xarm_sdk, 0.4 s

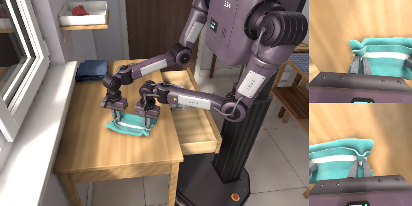R 537 -122 783, 0 7 -100, 83 -56 -4, 13. L 408 -37 782, 7 2 -100, 83 -55 5, 10. Base. Camera 587 738 1577, -21 -74 -64, -96 27 0
right.set_servo_cartesian([537.3, -121.6, 783.0, -177.6, -3.2, 55.9])
right.set_gripper_position(101)
left.set_servo_cartesian([407.7, -37.4, 781.7, 177.4, -2.8, 56.5])
left.set_gripper_position(75)
base.move(0.0, 0.0, 0.0)

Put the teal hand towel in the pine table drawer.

right.set_servo_cartesian([533.4, -119.2, 778.4, -177.2, -3.1, 56.0])
right.set_gripper_position(48)
left.set_servo_cartesian([410.5, -38.8, 778.9, 177.4, -2.9, 56.5])
left.set_gripper_position(36)
base.move(-0.1, -0.2, 0.0)
